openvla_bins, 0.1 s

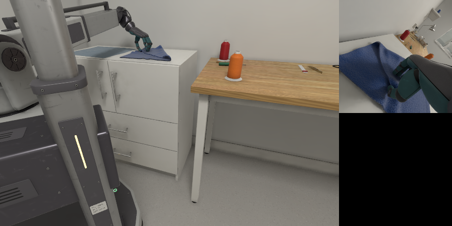R -157 -396 1115, 9 88 46, 98 1 -20, 37, tips 15 23 120, 20 72 123, 4 77 122, -12 74 119, -28 76 107. Camera 1013, -1 -87 -49

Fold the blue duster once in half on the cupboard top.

127 128 128 129 128 129 0 128 131 126 128 125 127 128 126 127 128 127 128 128 128 128
